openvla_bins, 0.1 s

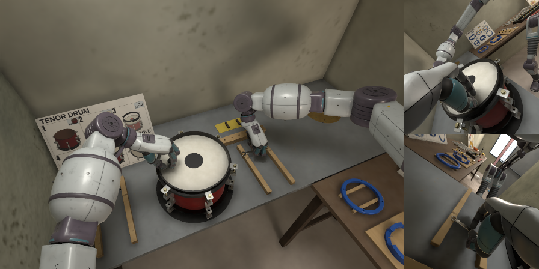R 246 80 1069, 0 66 75, 38 69 -61, 0, tips 25 45 134, 28 69 136, 9 55 82. L -126 105 805, 16 62 77, -95 30 -4, 6, tips 21 -45 154, 30 -71 155, 6 -72 154. Base. Camera 877, 0 -66 -75

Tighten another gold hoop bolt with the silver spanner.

128 128 128 128 128 128 0 128 127 128 128 129 128 128 128 128 128 128 128 128 128 128 23 128 129 128 128 128 128 128 128 128 128 128 128
